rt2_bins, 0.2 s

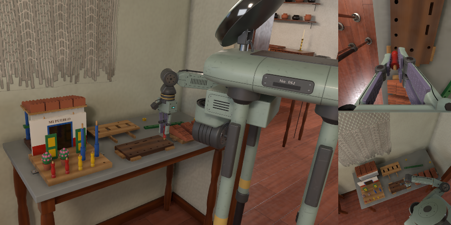R 496 -133 79, 0 0 -100, 94 -34 0, 12. Base. Camera -108 941 590, 45 -83 -33, -86 -50 7

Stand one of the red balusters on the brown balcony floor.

0 129 128 125 128 128 128 254 128 128 128
